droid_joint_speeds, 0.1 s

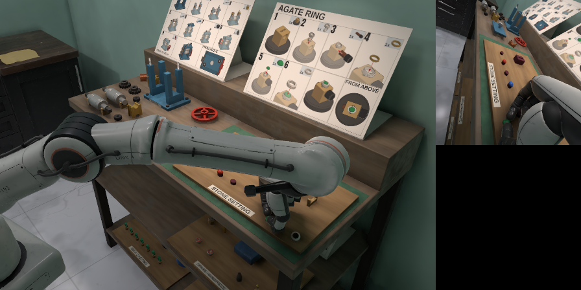R joints 63 53 44 -2 114 -143, 468 -535 10, -1 1 -100, 75 66 0, 0, tips 24 52 154, 26 81 156, 9 62 95, -14 59 84, -31 58 76. Torso joints 355. Camera -127 -764 641, 70 44 -55, 53 -85 0

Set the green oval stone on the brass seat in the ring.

[0.00, 0.00, -0.02, -0.01, 0.03, 0.00, 1.00, 0.000, 0.000, 0.000, 0.000, 0.000, 0.000, 0.000, 0.000, 0.000, 0.000, 0.000, 0.000, 0.000, 0.000, 0.000, 0.000]
